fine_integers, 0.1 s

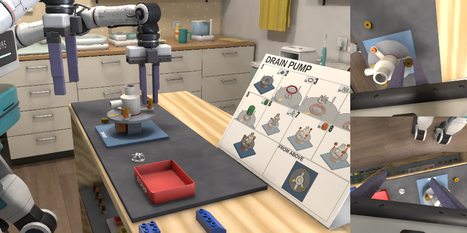R 384 -215 218, 0 0 -100, 0 100 0, 128. L 580 -19 116, 0 0 -100, 96 28 0, 23. Camera 613 -1081 416, 4 95 -32, 100 -4 0
38396,-21518,21794,2,31415,5,12800,58015,-1904,11600,-18781,-25173,-11,2335

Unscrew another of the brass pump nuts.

38406,-21518,21788,0,31416,5,12800,58016,-1924,11589,-18377,-25481,13,10
